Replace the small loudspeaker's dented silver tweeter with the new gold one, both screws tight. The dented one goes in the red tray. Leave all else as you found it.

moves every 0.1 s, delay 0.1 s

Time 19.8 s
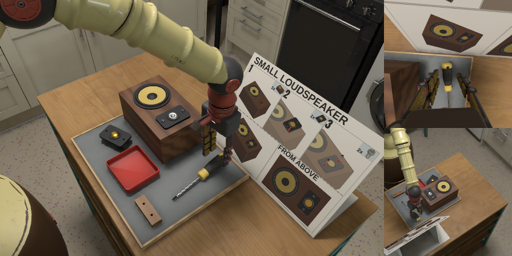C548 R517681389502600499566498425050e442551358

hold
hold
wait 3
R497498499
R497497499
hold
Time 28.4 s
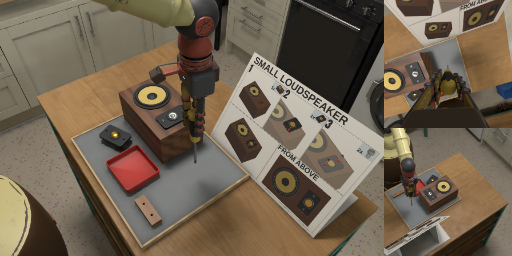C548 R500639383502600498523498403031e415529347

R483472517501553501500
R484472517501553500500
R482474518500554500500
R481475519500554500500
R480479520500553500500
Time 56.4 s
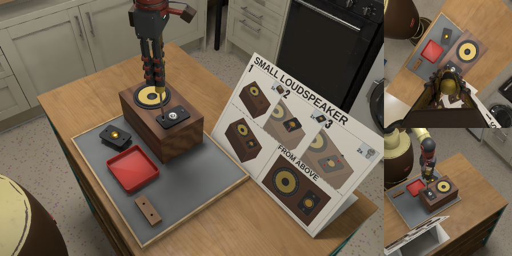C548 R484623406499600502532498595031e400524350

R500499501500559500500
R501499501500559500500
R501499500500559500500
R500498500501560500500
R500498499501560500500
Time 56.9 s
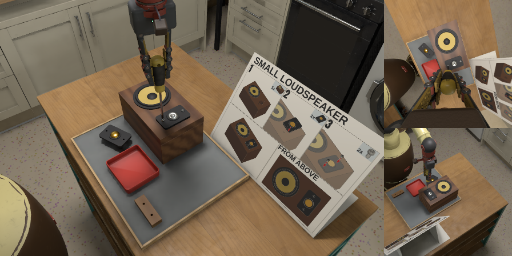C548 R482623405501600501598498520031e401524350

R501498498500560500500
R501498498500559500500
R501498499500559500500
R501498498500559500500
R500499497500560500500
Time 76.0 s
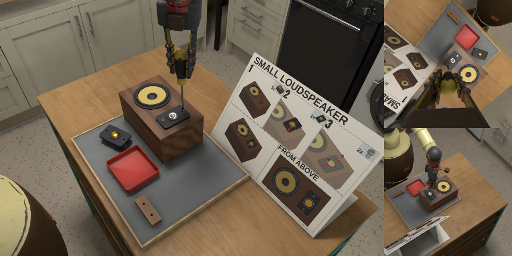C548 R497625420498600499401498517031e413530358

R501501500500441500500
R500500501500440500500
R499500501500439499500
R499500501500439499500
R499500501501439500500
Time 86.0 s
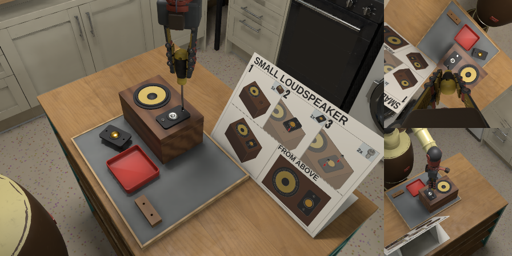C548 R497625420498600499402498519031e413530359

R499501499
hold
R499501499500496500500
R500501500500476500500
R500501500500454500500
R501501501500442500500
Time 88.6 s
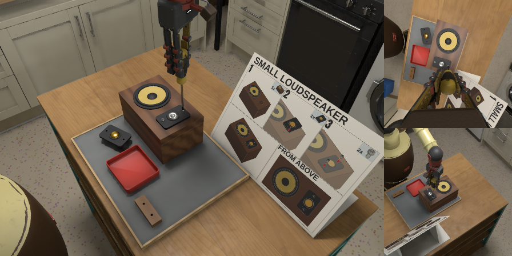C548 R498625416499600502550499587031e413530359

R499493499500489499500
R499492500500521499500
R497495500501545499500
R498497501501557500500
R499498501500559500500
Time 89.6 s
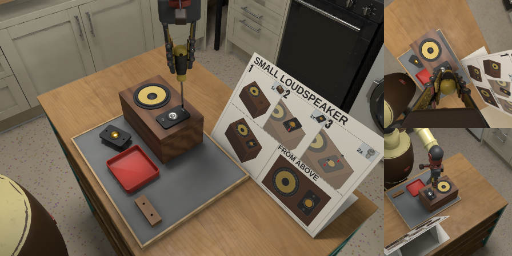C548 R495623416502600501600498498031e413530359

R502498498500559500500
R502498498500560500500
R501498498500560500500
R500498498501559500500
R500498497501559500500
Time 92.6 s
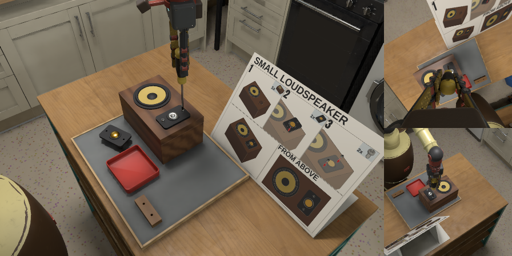C548 R493625418502600498530497405031e414531360

R497501500501438500500
R497501500501438500500
R497501500500438500500
R498501500500442501500
R498501500500462501500
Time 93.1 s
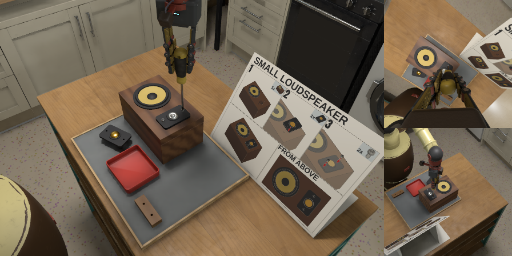C548 R494625416503600501598498482031e413530359

hold
hold
R498501499501499500500
hold
R499501499
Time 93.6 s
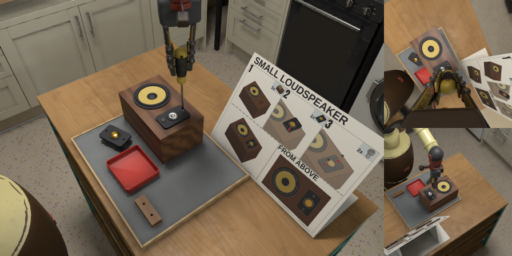C548 R495625416502600501599498515031e413530360

R499500499
R499495499
R498489496500501500500
R497485481500507500500
R495487462500515500500
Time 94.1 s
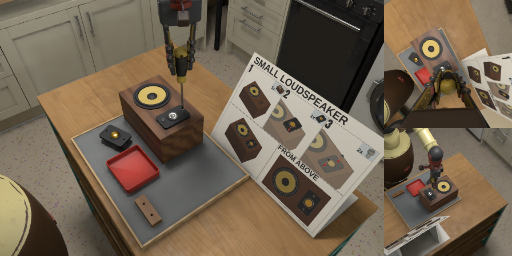C548 R495623415501600501599498514031e413530359

R492493446501523500500
R491500440500527500500
R493513441499528500500
R496526445499528501500
R496535448499528501500
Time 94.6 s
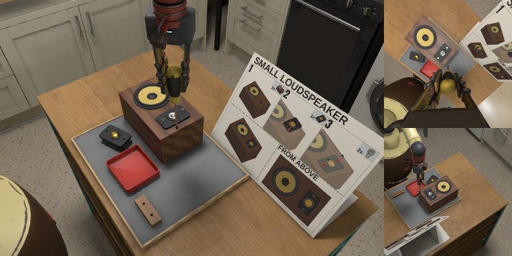C548 R490622390503600502597498475031e403524346

R495537449499528500500
R493538450499528500500
R492537454499526500500
R494533467499519500500
R497528481499511499500
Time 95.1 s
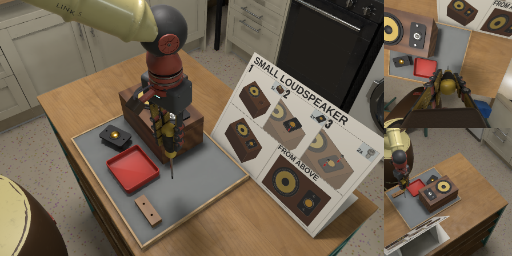C548 R487642366502600501573499432031e403525339

R499525493499505500500
R499523499499502500500
R502518503
R506513506
R514509513
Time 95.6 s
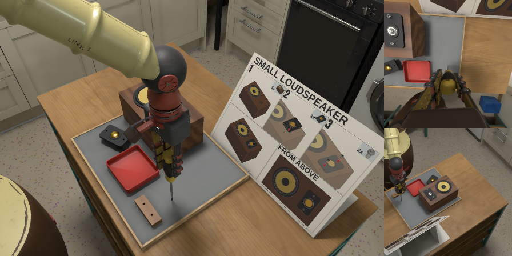C548 R487656362502600499565498424031e408528340

R522513520
R526518524
R525523524
R522527521
R519529518
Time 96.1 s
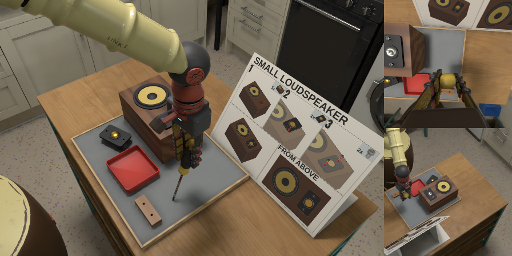C548 R499660372502600499565498424031e421534346

R516532516
R514534515
R514531516
R512531515
R510530513
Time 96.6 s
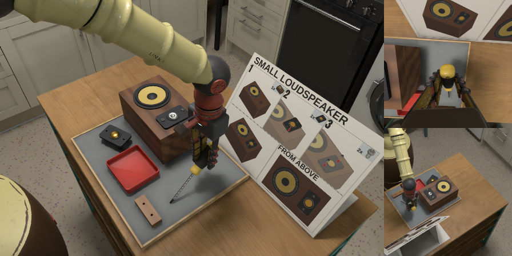C548 R509676381501600498565498424031e435545353

R508527510
R505524507
R504519505
R501511503
hold
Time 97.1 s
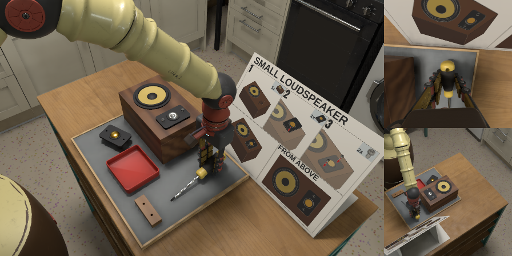C548 R513690386501600499565498424031e443555358

hold
R499499500
R499499500500500499516
R499499500
hold
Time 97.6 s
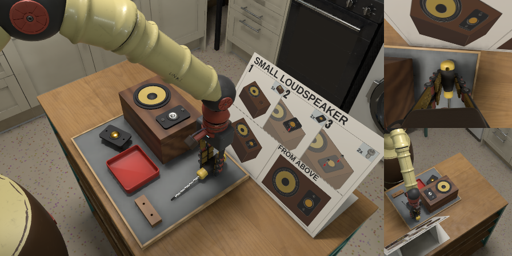C548 R514691386502600499566498424030e443556358

hold
hold
hold
hold
hold
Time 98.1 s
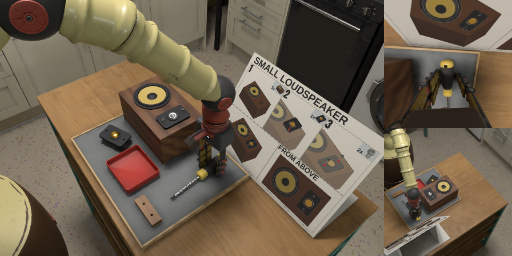C548 R514691386502600499565498424046e443555358

R498492500
R498485500
R499474500
R498468500500501500472
R492461503
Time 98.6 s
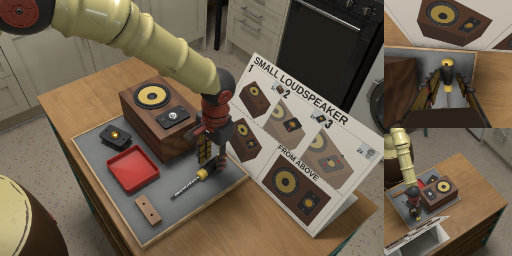C548 R514685386503600499565498424046e441553357

R483457507500502501500
R474451513500503500500
R468448517500503500500
R463453519500503501500
R459462521500503501500
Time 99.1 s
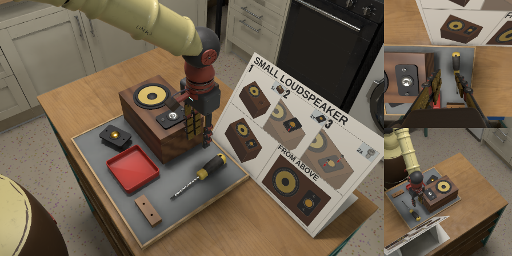C548 R502661392503600499562497422034e427540355

R453478525500504501500
R450489528500504501500
R455495524500503501500
R466496517500502501500
R481502508
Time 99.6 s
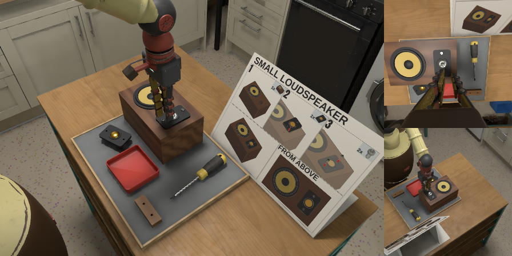C548 R480653405503600499557497418018e410531355

R494509502
R500510499
R501507498
R500502498
R499500498
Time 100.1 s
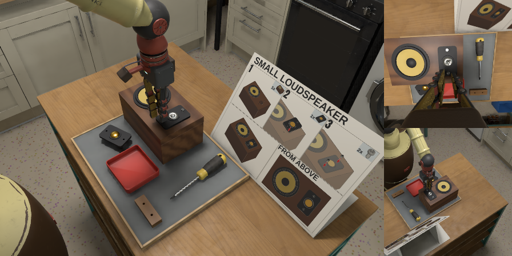C548 R477657406502600499557498418018e409531356

hold
hold
hold
R498501499
R497503499
R498505499
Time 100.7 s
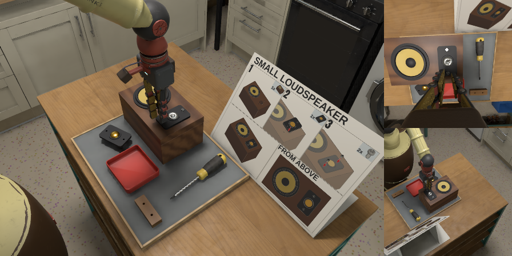C548 R477657406502600499557498418018e410532356

R499505500
R500505500
R500503499
R499501499
R499500499
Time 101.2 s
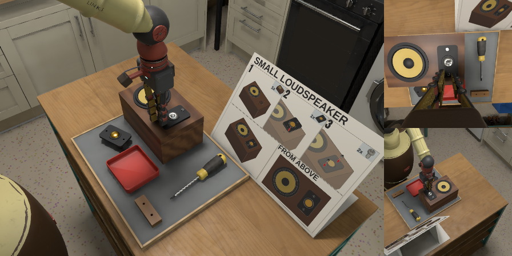C548 R477660406502600499557498418018e411533357

hold
R499498499500500500482
hold
hold
hold
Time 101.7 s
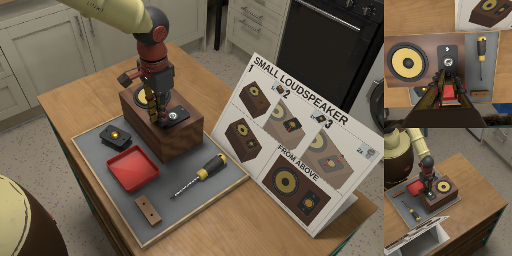C548 R477661406502600499557498418018e411533357

R500499499
hold
hold
hold
hold
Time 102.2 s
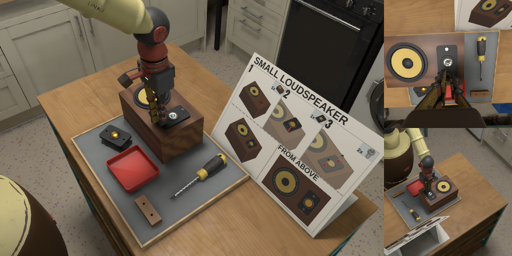C548 R477661406502600499557498418008e411533357

hold
hold
R498496500
R498495500
hold
hold
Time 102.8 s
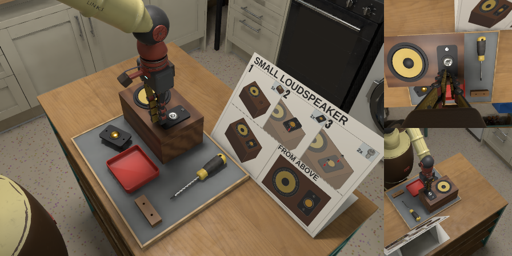C548 R477660406502600499557498418008e411533357

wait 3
R499495499
R499492499
R499489499
R499487499
R500483499
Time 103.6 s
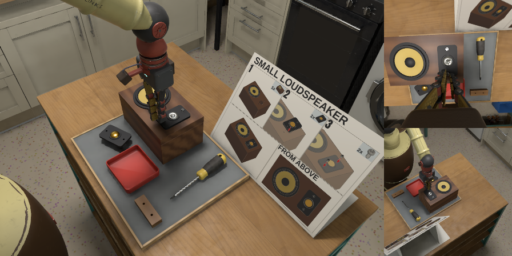C548 R477658406502600499557498418008e410532356

R500481494
R497486475
R494493454
R493499442
R494504442
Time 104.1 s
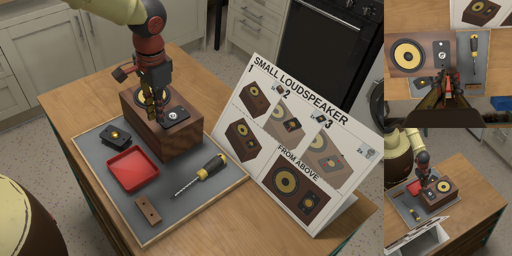C548 R476652397502600499557498418008e404528350

R494515447
R496525451
R496533452
R495537451
R494538450
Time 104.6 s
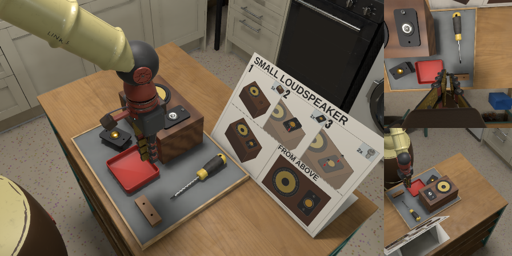C548 R474661369502600500557499418008e402527341

R494536451
R495529461
R495521473
R497515487
R498512497
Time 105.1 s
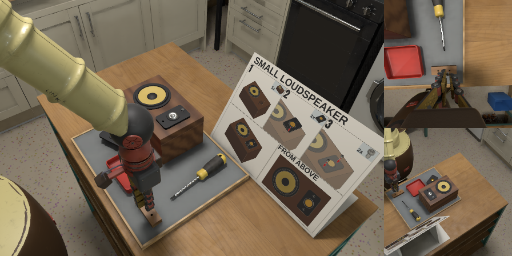C548 R471678348502600500557499418008e409531336

R499509502
R500505501
R499502500
hold
hold
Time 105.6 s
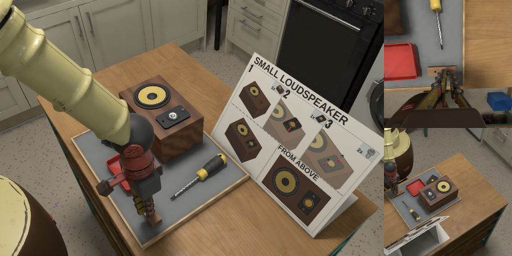C548 R471682348502600499557498418008e412533337

R499499500
hold
hold
R499498500
hold
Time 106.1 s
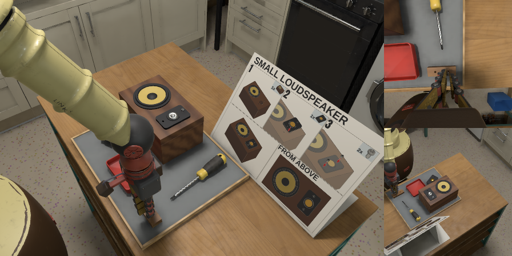C548 R471683348502600499557498418008e412533337

hold
hold
hold
R498498501
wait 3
R499500499
R499501499
R499503499500499500500
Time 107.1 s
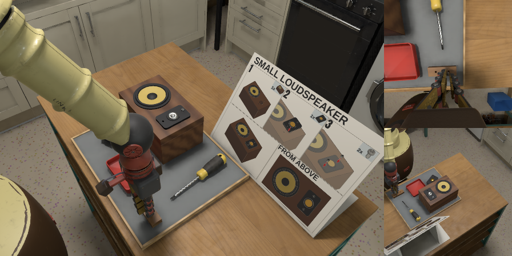C548 R471683348502600499557498418008e412533337

R499503499
R499503500
R498501500
R498500500
R498500499
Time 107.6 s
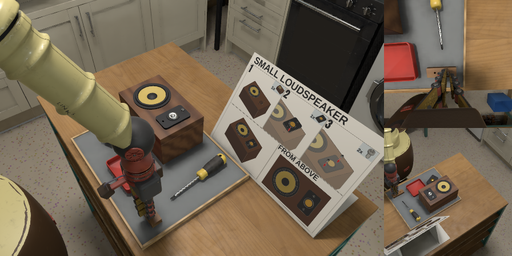C548 R471685348502600499557498418008e413534337

hold
R499501499
R499501500
R498501500
R498500500
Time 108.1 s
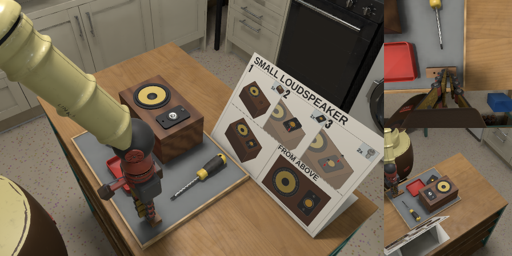C548 R471686347502600499557498418008e414535337

R499501500
R499502500
R499502500
hold
hold
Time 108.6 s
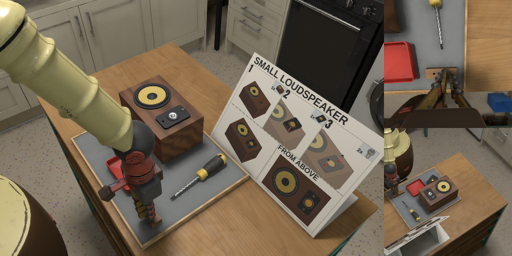C548 R471687348502600499557498418008e415536337

hold
R499498500500500500515
R499499500500500500510
hold
hold
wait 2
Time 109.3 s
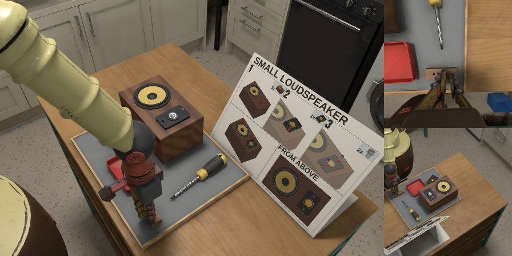C548 R471687348502600499557498418012e416536337

hold
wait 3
R498491499
R499483501
R502474508
R504468519
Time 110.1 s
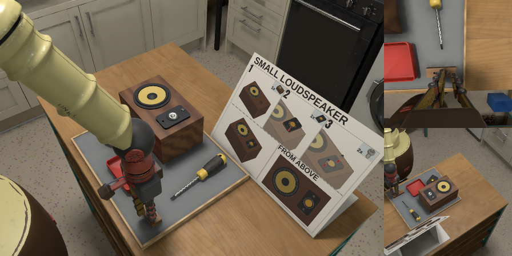C548 R471684348502600499557498418018e413534337

R510462534
R514460546
R515460552
R515460553
R516463553
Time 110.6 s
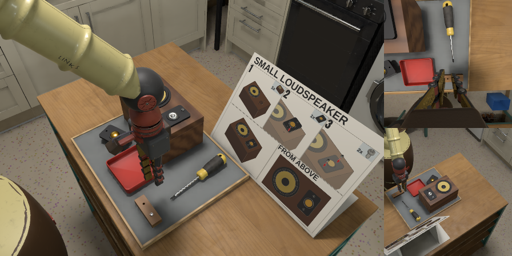C548 R477666366502600498557497418018e407529342

R517468553
R518478557
R518487561
R518494562
R517496560
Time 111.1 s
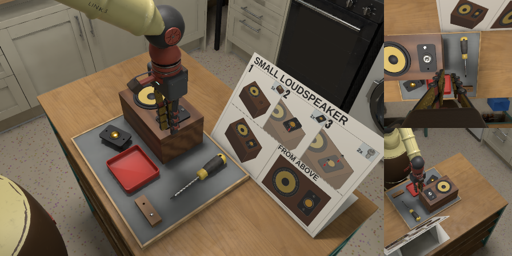C548 R486653395502600498557497418018e412531352

R514497549
R510498536
R505504519
R501509506
R499510499
